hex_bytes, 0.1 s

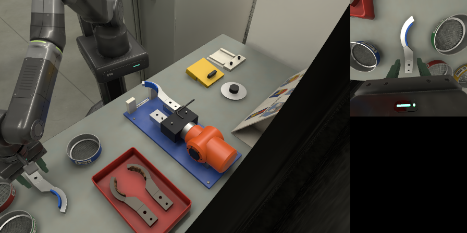R -379 652 332, 0 100 0, -56 0 -83, 46. Base. Camera 723, 1 76 65, 100 -2 0

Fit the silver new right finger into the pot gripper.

7F9806861800800800951800800800
